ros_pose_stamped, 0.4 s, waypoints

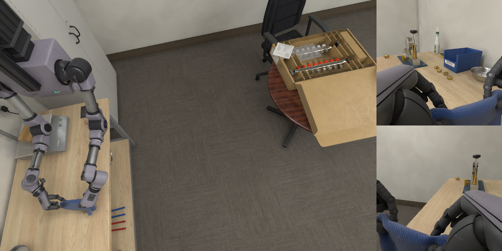R 595 -53 154, 5 65 -75, 98 13 17, 0, tips 16 36 123, 21 57 125, 5 45 63, -12 43 56, -28 40 51. L 599 59 154, 5 -65 -76, -97 14 -18, 1, tips 16 -35 123, 21 -57 124, 5 -45 63, -12 -43 56, -28 -40 51. Base. Camera 776 785 1386, -45 -5 -89, 7 99 -9
right_pose: {position: {x: 0.5949, y: -0.0532, z: 0.1540}, orientation: {x: -0.596, y: -0.723, z: -0.286, w: 0.202}}
right_gripper: {position: 0.0003}
right_thumb: {thumb_x: 0.0156, thumb_y: 0.0356, thumb_z: 0.1233}
right_index: {index_x: 0.0213, index_y: 0.0572, index_z: 0.1247}
right_middle: {middle_x: 0.0050, middle_y: 0.0446, middle_z: 0.0632}
right_ring: {ring_x: -0.0117, ring_y: 0.0426, ring_z: 0.0560}
right_little: {little_x: -0.0277, little_y: 0.0399, little_z: 0.0509}
left_pose: {position: {x: 0.5990, y: 0.0594, z: 0.1536}, orientation: {x: 0.592, y: -0.727, z: 0.286, w: 0.200}}
left_gripper: {position: 0.0009}
left_thumb: {thumb_x: 0.0156, thumb_y: -0.0351, thumb_z: 0.1230}
left_index: {index_x: 0.0213, index_y: -0.0567, index_z: 0.1241}
left_middle: {middle_x: 0.0050, middle_y: -0.0453, middle_z: 0.0627}
left_ring: {ring_x: -0.0118, ring_y: -0.0430, ring_z: 0.0560}
left_little: {little_x: -0.0277, little_y: -0.0402, little_z: 0.0512}
base: {forward: 0.0000, left: 0.0000, turn_left: 0.000}

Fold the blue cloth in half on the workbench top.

right_pose: {position: {x: 0.6748, y: -0.0526, z: 0.1780}, orientation: {x: -0.582, y: -0.731, z: -0.316, w: 0.162}}
right_gripper: {position: 0.0000}
right_thumb: {thumb_x: 0.0154, thumb_y: 0.0447, thumb_z: 0.1204}
right_index: {index_x: 0.0203, index_y: 0.0472, index_z: 0.1209}
right_middle: {middle_x: 0.0050, middle_y: 0.0446, middle_z: 0.0631}
right_ring: {ring_x: -0.0116, ring_y: 0.0421, ring_z: 0.0561}
right_little: {little_x: -0.0274, little_y: 0.0396, little_z: 0.0509}
left_pose: {position: {x: 0.6756, y: 0.0597, z: 0.1800}, orientation: {x: 0.577, y: -0.735, z: 0.320, w: 0.158}}
left_gripper: {position: 0.0000}
left_thumb: {thumb_x: 0.0155, thumb_y: -0.0416, thumb_z: 0.1210}
left_index: {index_x: 0.0214, index_y: -0.0490, index_z: 0.1212}
left_middle: {middle_x: 0.0050, middle_y: -0.0447, middle_z: 0.0634}
left_ring: {ring_x: -0.0117, ring_y: -0.0430, ring_z: 0.0559}
left_little: {little_x: -0.0274, little_y: -0.0397, little_z: 0.0513}
